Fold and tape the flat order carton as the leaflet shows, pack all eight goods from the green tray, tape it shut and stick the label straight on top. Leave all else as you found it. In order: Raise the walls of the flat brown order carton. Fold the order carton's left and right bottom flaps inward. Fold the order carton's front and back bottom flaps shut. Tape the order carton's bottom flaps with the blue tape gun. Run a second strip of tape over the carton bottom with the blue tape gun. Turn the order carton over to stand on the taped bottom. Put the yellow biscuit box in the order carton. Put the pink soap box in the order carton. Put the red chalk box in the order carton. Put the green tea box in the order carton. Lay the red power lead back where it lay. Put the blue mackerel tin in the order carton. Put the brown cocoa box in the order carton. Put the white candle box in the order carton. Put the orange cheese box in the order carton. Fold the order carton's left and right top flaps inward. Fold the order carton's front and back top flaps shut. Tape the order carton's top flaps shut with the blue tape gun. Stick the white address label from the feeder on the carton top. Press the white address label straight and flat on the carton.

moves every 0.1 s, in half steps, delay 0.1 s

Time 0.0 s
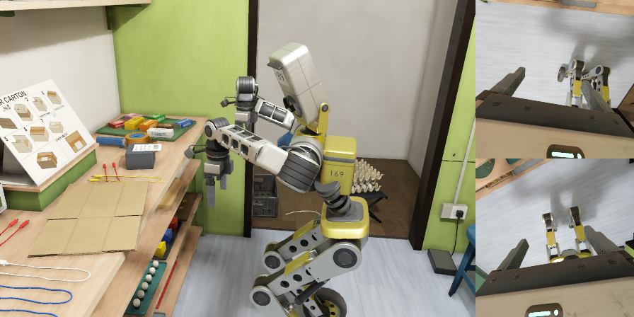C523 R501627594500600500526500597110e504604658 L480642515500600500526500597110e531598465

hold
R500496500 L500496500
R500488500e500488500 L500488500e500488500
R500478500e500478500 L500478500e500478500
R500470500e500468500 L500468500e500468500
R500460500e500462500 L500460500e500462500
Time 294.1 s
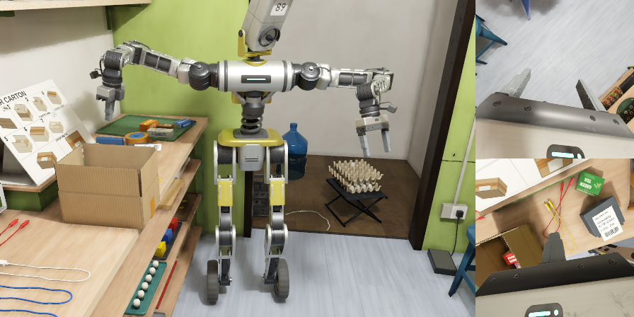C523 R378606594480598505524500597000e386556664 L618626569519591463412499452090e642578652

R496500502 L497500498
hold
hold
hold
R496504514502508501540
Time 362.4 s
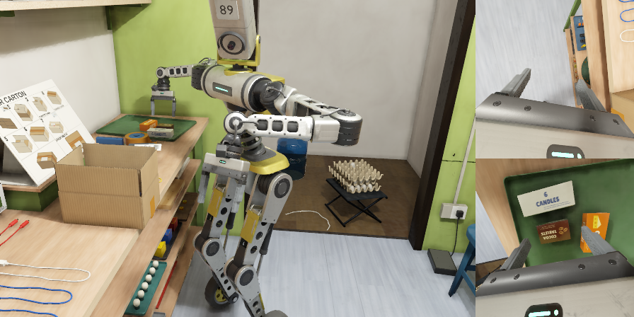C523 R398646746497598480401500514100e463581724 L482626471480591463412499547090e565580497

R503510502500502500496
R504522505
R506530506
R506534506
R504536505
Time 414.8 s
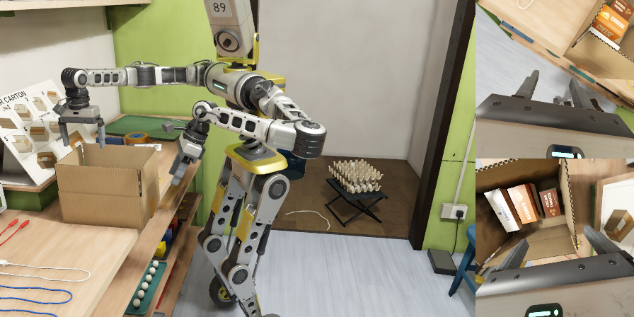C523 R371615547500600500401500510110e408569609 L447623508455589491480500598060e538586487

R500526500 L451502562500526500500
R500524500 L452502555501524503500
R500522500 L455504550501520503500
R500520500 L462504543499516502500e441518506
R500516500 L468504535500514500500
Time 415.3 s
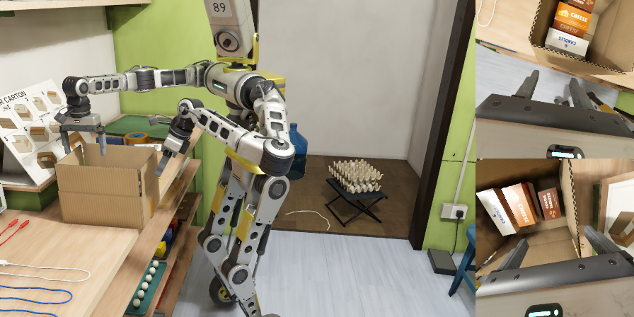C523 R371621547500600500401500510110e407573610 L434624524453588502504500600060e518598487

R500508500 L482502520500508500500
hold
hold
hold
hold
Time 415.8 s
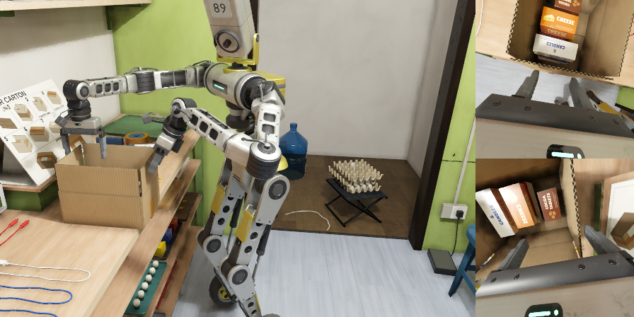C523 R371623547500600500401500510110e407574610 L430624529453588505510500599060e512599488

R510500499 L492500502
R517500498 L485500503
R514500499 L483498502
R509500501 L486500501502500501500
R509500501 L486500501501500503500
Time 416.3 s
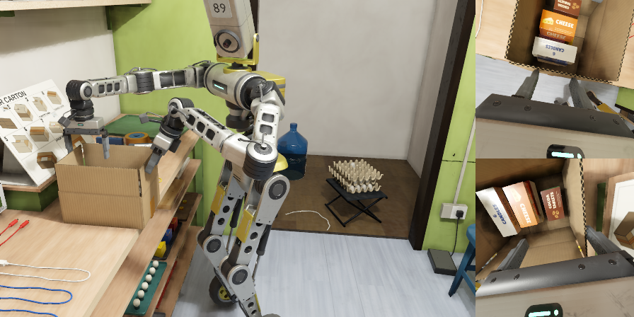C523 R374623547500600500401500510110e405575611 L427624529453588505510500599060e509600488

R512500500 L483502502
R512500500 L480502502501502503500
R512500500 L478504501501502503500
R513500498 L480506502500500504500
R513500498 L480508502
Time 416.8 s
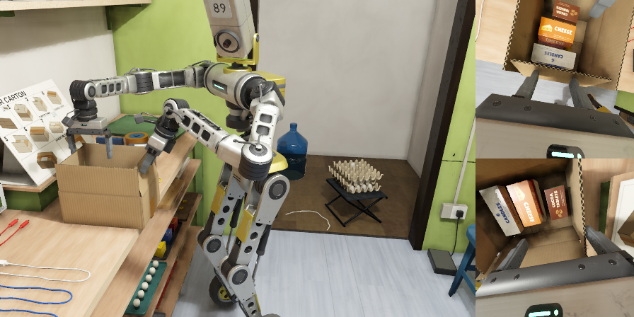C523 R377623547500600500400500510110e404575613 L423625530452588505511500599060e506601489

R514502499500500500500 L482508503501500503500
R514502499 L482510503501502503500
R515502497e498496503 L482512503502502504500
R515502497 L485514503
R515504497 L485514503501500503500
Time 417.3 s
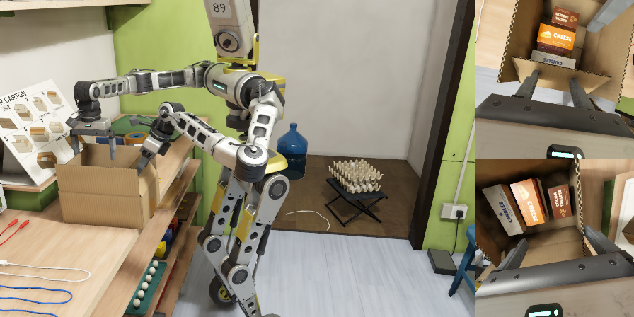C523 R380624547499600500401499510110e403575615 L418627530449586505510500599060e504602491

R516504496 L486516504501500503500
R516506496 L487518502501502503500
R516506496 L489520503501502503500
R515506497 L491520504
R515506497 L494520503502500501500
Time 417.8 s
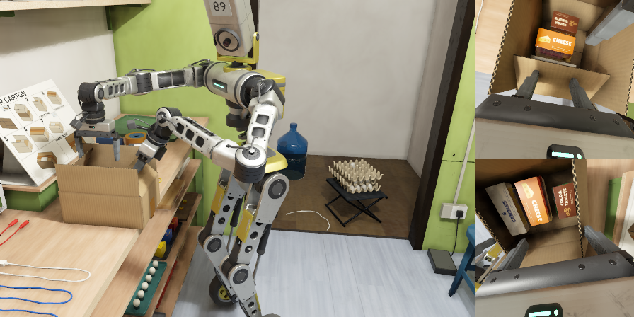C523 R383625546499600500401499510110e403577615 L414630531446584505510501599060e503605492

R515506497 L495518501
R515508497 L497518501502500501500
R515508495 L499518502
R515510495 L501520503
R516510496 L501520503502500501500
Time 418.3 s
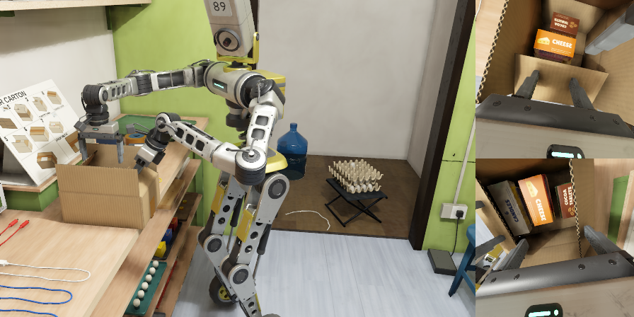C523 R385627546499600500401499511110e402578616 L413633531444583505510500599060e503606493

R514512496 L500520500
R511512497 L502520501
R513514498 L503520499501500498500
R513518498 L503518499
R515520497 L504516500500500500500
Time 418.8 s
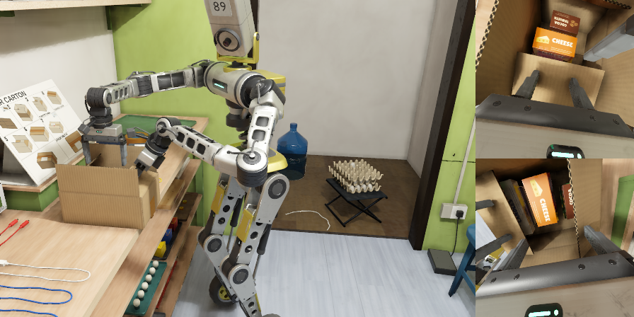C523 R388629546499600500401499510110e402579616 L412636531443582506510500599060e505608493

R513522498 L504516500
R513524498 L504514500
R510524499
R510524499 L503510499
R507526500
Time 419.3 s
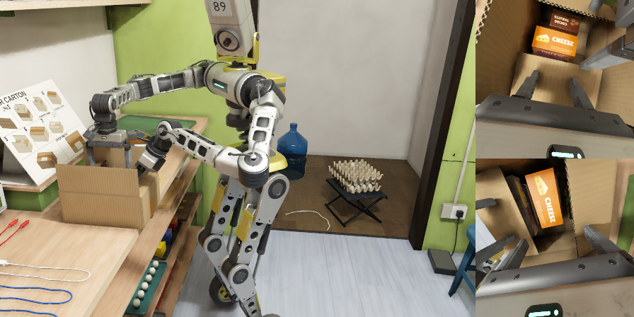C523 R391634545499600500401499510110e402583617 L412638531442581506510500599060e505608493

R507526500
R505526499
R505526499
R504522498
R503518499
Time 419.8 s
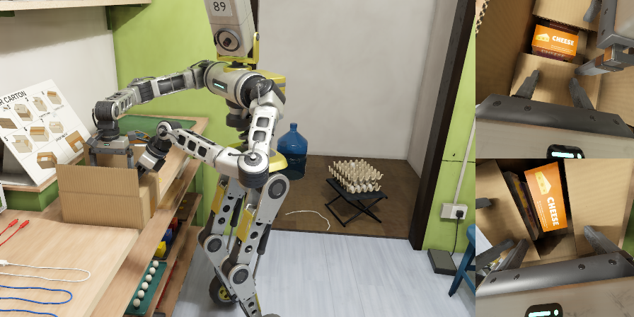C523 R392640545499600500401499510110e403586617 L412639531442582506510500599060e506609493

R503512499
hold
hold
L517488498
L535476495
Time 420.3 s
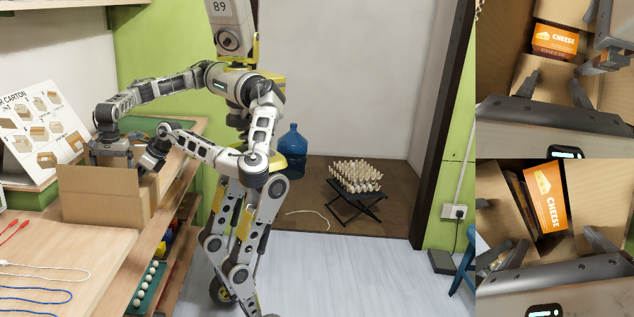C523 R392641545500600500401500510110e403586617 L412639531443582506510500599060e506609493

L543472493
L545474489501502498500
L553472480501508498500
L559470469500514500500
L557472461498524499500
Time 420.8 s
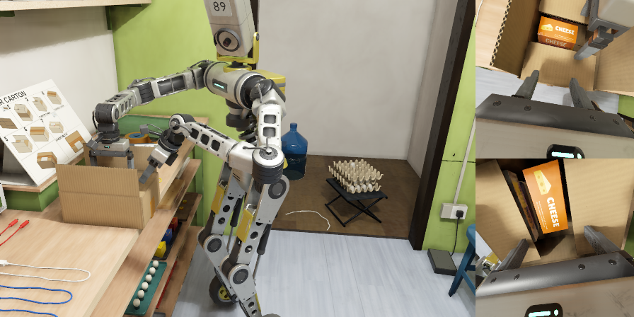C523 R392641545500600500401500510110e403586617 L426631527443582508514500599060e521599488

L546474457499532497500
L523478456499534497500
L503482458498534499500
L493486459498532499500
L487486458498532499500
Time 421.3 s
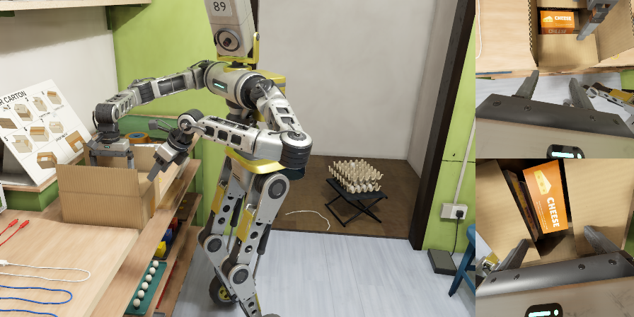C523 R392641545500600500401500510110e403586617 L434625517448583522540501592060e531591487

L486488455498534499500
L489490455497536498500
L490492457497536498500
L490494462498534499500
L492496470498534499500
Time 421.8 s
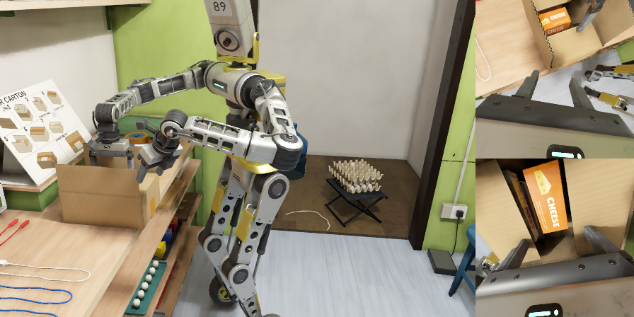C523 R392641545500600500401500510110e403586617 L431621505459584535567502574060e524592486

L492496477498534499500
L485498482497534498500
L476500486497534498500
L468500491498532499500
L464498495498532499500
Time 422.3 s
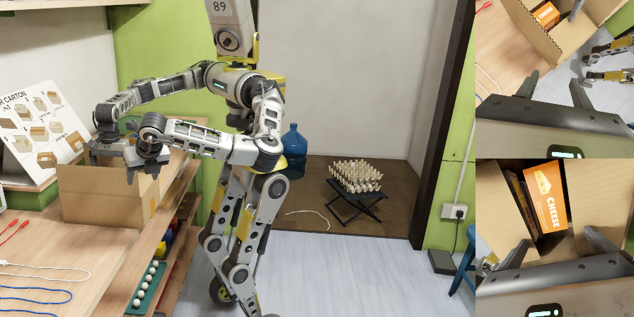C523 R393641545500600500401500510110e403586617 L426620499475585546589501546060e506594487

L459500499497532498500
L455500502497530498500
L454500504498530499500
L457500507498528499500
L457502510498526499500
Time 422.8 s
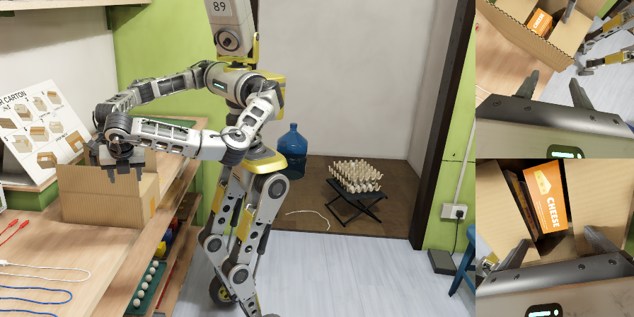C523 R393641545500600500401500510110e403586617 L414620499491586551598500517060e484590494

L457500515498524499500
L456500521498522499500
L454500524498520499500
L456500525498518499500
L461502524497516501500
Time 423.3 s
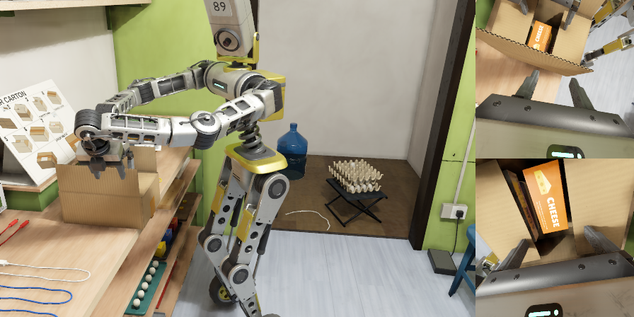C523 R393641545500600500401500510110e403586617 L403620504502586551600499497060e469583504

L479502513497510501500
L494500503
L499500497
hold
hold
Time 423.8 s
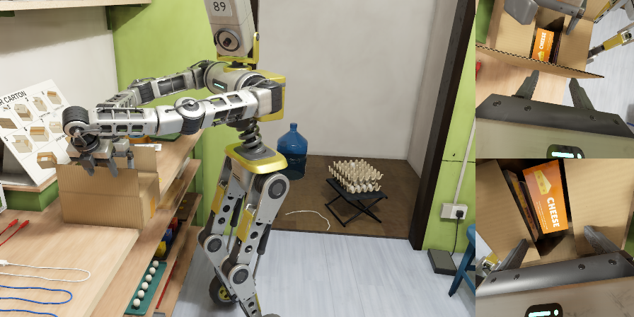C523 R393641545500600500401500510110e403586617 L398620507506587549599499489060e460577513

L500502512
L501502522503500499500
L504502521505500499500
L503502518507500500500
L502504520507500500500
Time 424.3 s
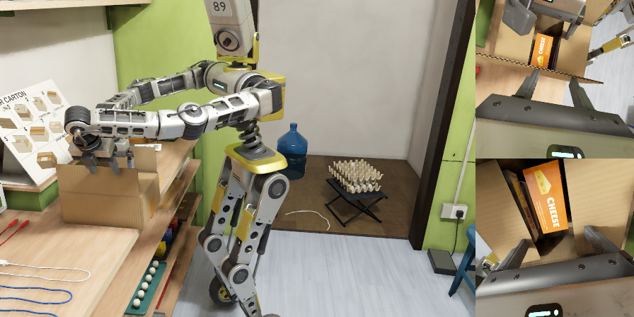C523 R393641545500600500401500510110e403586617 L399620511506586551599499489060e462581510

L503506523507500500500
L502508524507500500500
L501510526510498499500
L500512528510498499500
L500516528510500499500
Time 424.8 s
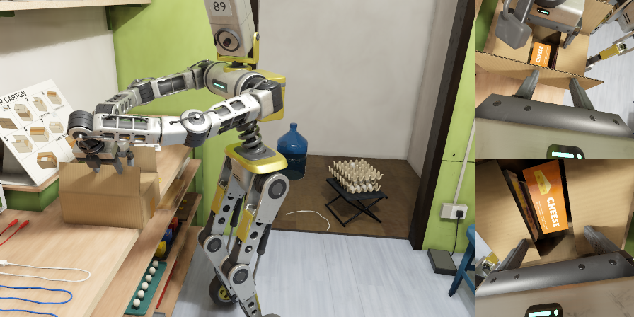C523 R393641545500600500401500510110e403586617 L400622517507582557599499490060e464585509

L501518526510500499500
L501520526509500501500
L500522523509498501500
L500524521509498501500
L499526518507500500500
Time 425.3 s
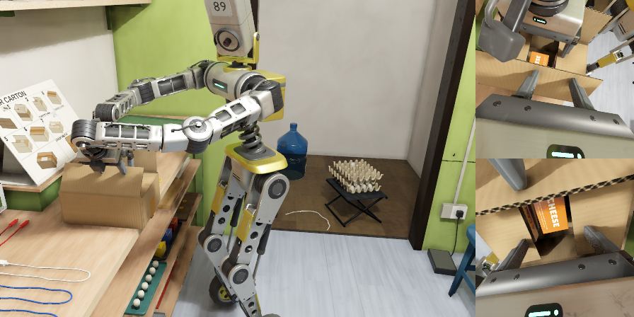C523 R393641545500600500401499510110e403586617 L401626523507576565599499490060e465591509

L498526515504500500500
L498524511504500500500
L499522509
L499524509502498501500
L498524508502498501500
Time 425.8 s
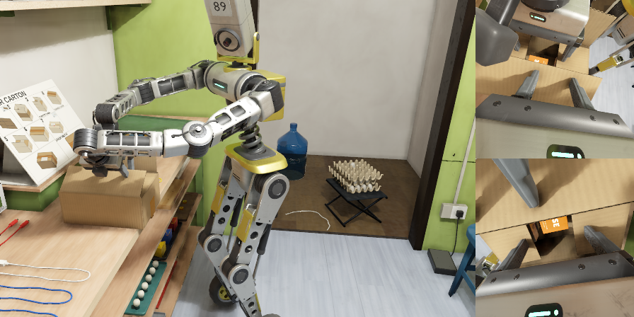C523 R393641545499600500401499510110e403586617 L401630527508573568599499490060e466594510

L497524505
L498522503502500501500
L498522503
L499522502
L499520502500500500500
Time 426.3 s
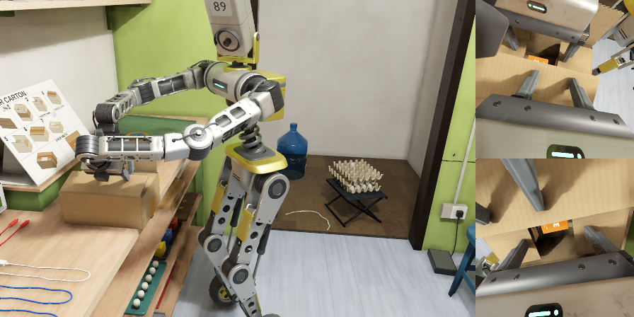C523 R393641545499600500401499510110e403586617 L401634528508571570599499489060e466597511

L498516499
L498514499
L498514499
hold
hold
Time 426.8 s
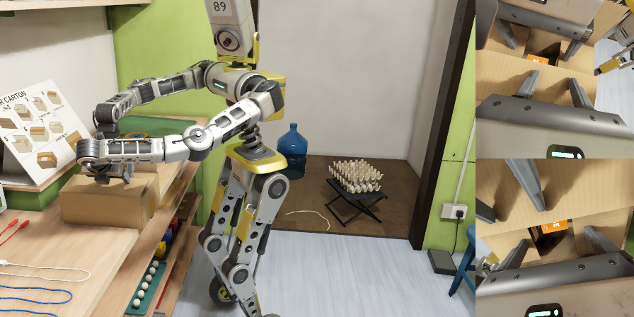C523 R393641545499600500401499510110e403586617 L401635529508571570599499489060e465597511

hold
L499510497500498500500
R503504499 L499514497
R503498499 L498516499
R503488499e497486501 L498514499
R503472499 L499512497
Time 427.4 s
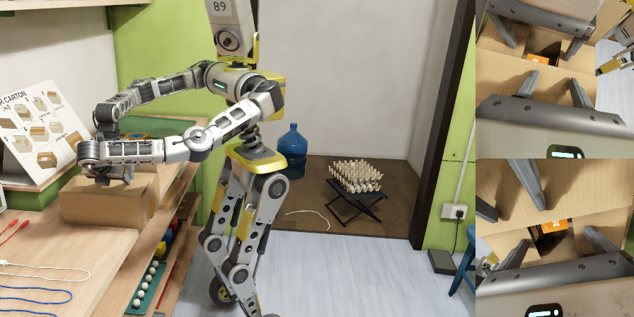C523 R393640545499600500401499510110e403586617 L401637529508571571599500490060e466598511

R497452501
R496440500 L499508497
R493440500
R496462500
hold
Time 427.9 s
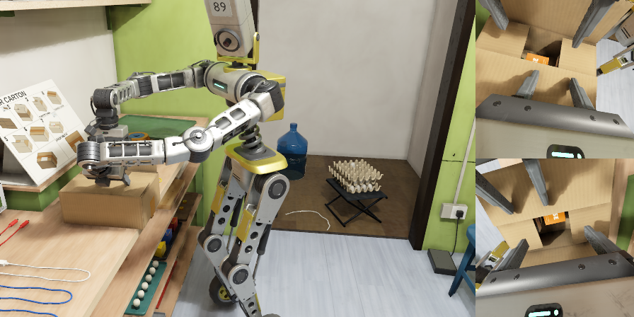C523 R392628545500600500401500510110e402579617 L401637529508571571599500490060e466598511

hold
R498502499
R498496499500500500460
R495474504497500501460
R494450510492500502460
R493440517487500502460
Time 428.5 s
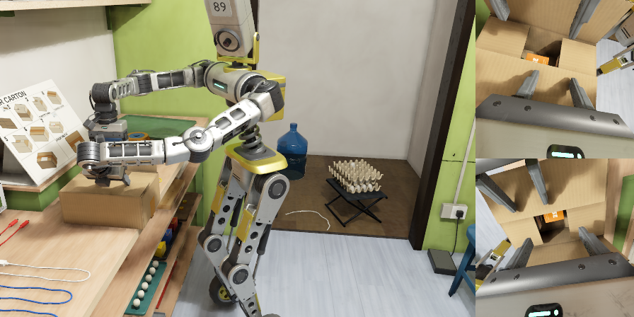C523 R392622546499600498401500510068e401576619 L401637529508570571599500490060e466598511

R493444521486500501460
R489464528480500502487e471492562
R488486537476500502500 Le500496496
R489498547469500501500
R492500551464500502500
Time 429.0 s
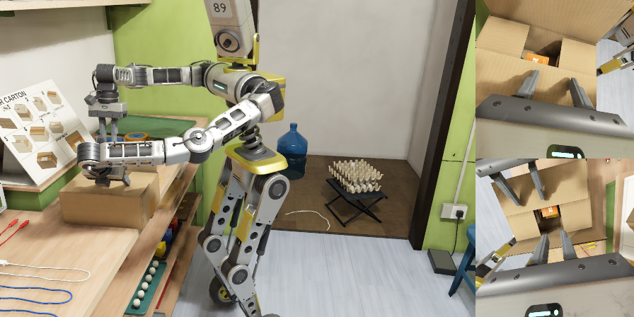C523 R389612554497598479401499510024e393576639 L401637529508571570599500490060e466598511

R492504546464500502500
R490506538465500501500
R488514525468500503500
R488524514471498502500
R488534505476498502500
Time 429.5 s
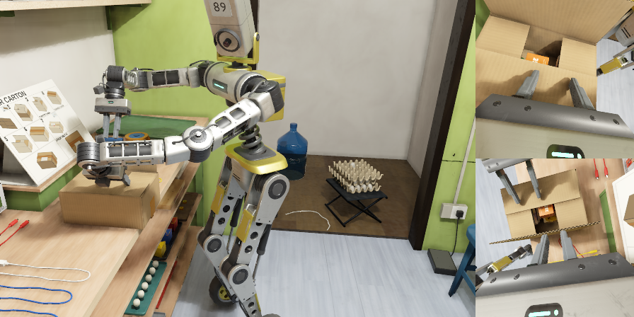C523 R387613564494587451401500511024e391584660 L401637529508571570599500490060e466598511

R489538503480500502500
R495526501488500500500
R497510501
hold
hold
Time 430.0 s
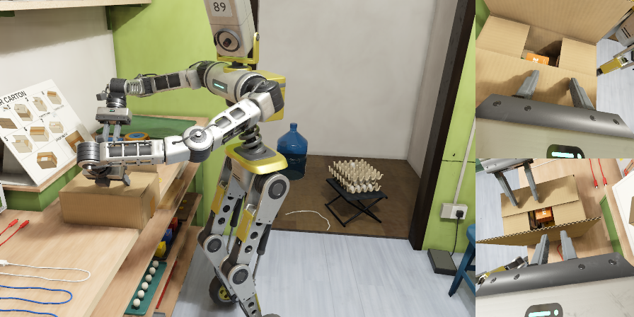C523 R385620565494579439401500510024e394592669 L401637529508571570599500490060e466598511

hold
hold
R499502497
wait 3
R498502487
R497502477
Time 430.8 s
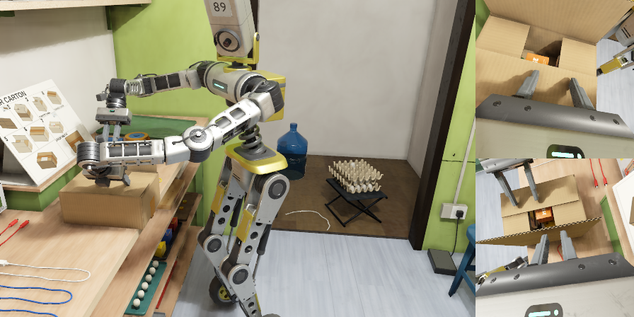C523 R385620564494579439401500510024e394592668 L401637529508571570599500490060e466598511

R497502477497500501500
R498502480
R496506479496500500500
R495508476495500501500
R496510475495500501500
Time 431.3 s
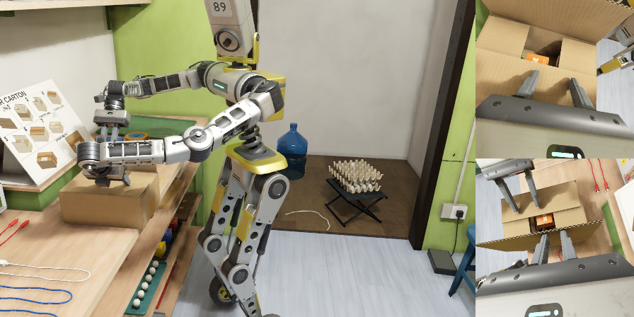C523 R384621559494578437401500510023e393593664 L401637529507571570599500490060e466598511

R497514473495500501500
R497516473494500499500
R497520473494500499500
R496522475496500500500
R497522477496500500500
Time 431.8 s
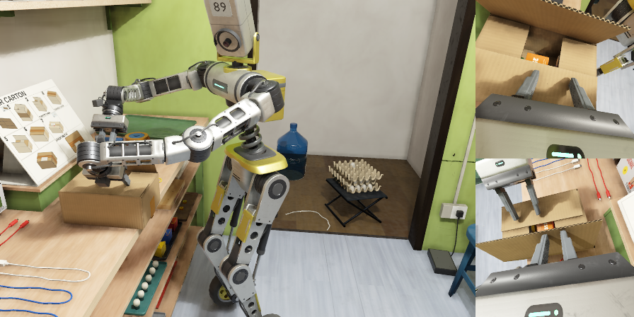C523 R384623553493573433401500510024e394595661 L401637529507571570599500490060e466598511

R498524480496500500500
R498526480496500500500
R498526483496500500500
R500524488
R500524488498500499500
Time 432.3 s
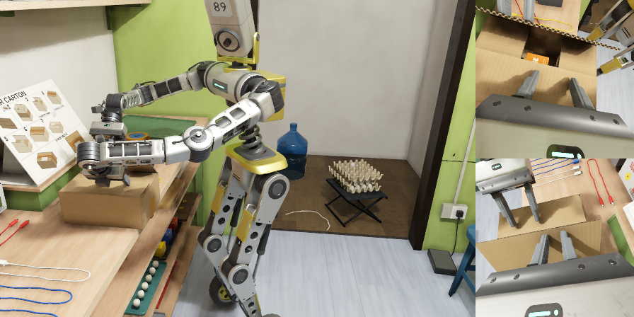C523 R383627548492569428401499510024e395599658 L401637529507571570599500490060e466598511

R499528490497500498500
R501526491497500498500
R500526493497500498500
R500526496498500499500
R500524496498500499500
